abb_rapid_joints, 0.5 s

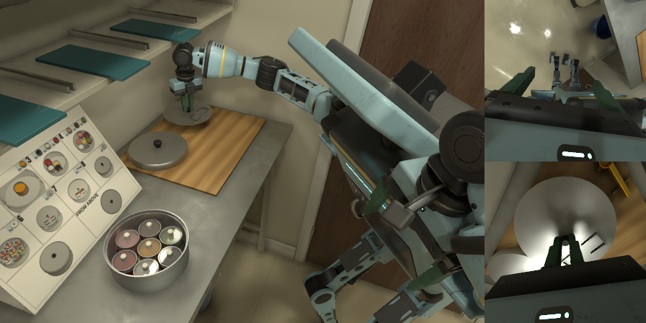R joints 120 77 -79 58 85 -99 55, 455 -697 937, 0 0 -100, -96 -27 0, 15. L joints 144 50 -53 116 -43 115 -93, 309 218 1206, 0 -21 -98, -2 -98 21, 110. Torso joints 365. Base. Camera 619 430 1582, -26 -74 -63, -95 30 4
T_ROB_R: MoveAbsJ [119.7,76.6,-79.3,57.7,84.6,-98.7,54.8], vmax, fine, tool0;
T_ROB_R: g_MoveTo 15.1;
T_ROB_L: MoveAbsJ [143.7,50.0,-53.0,115.6,-43.2,115.2,-93.4], vmax, fine, tool0;
T_ROB_L: g_MoveTo 110.0;
Set_torso [365.4];
Set_base [0.0,0.0,0.0];

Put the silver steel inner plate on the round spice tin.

T_ROB_R: MoveAbsJ [120.4,76.2,-78.9,57.0,84.0,-99.8,54.5], vmax, fine, tool0;
T_ROB_R: g_MoveTo 7.7;
Set_base [0.1,0.1,0.0];
